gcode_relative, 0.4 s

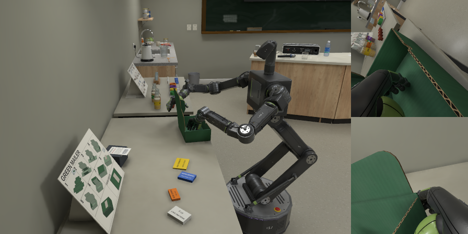R 610 -78 972, 1 88 -48, 100 -1 0, 96, tips 17 -23 118, 21 98 125, 4 98 125, -12 99 121, -27 95 107. L 512 16 817, 32 -3 -95, 4 100 -2, 88, tips 15 5 125, 21 -98 125, 4 -98 125, -13 -99 122, -27 -97 106. Base. Camera 819 1643 1610, -11 -92 -38, -99 12 -1

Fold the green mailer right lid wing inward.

T1 G91 G1 X-10.9 Y-4.7 Z-0.3
T1 M100 (thumb) 0.0 8.5 2.6
T2 G91 G1 X0.0 Y0.0 Z0.0 A0.0 B0.0 C0.0 S72.3
T2 M100 (index) 1.0 -1.1 0.8
